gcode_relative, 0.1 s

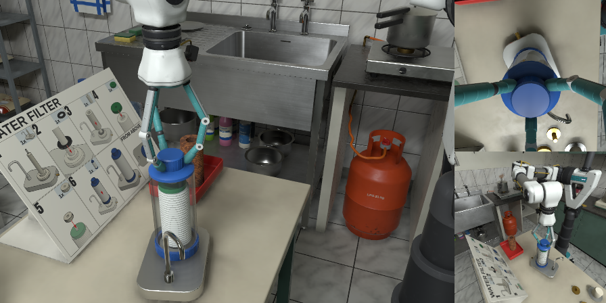R 511 94 237, 0 0 -100, -75 66 0, 40, tips 0 -25 198, 22 13 199, -24 15 199. Camera 229 685 618, 25 -83 -49, -96 -29 0

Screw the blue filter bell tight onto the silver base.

G91 G1 X-0.4 Y0.6 Z0.0 A0.0 B0.3 C-7.7 S25.4
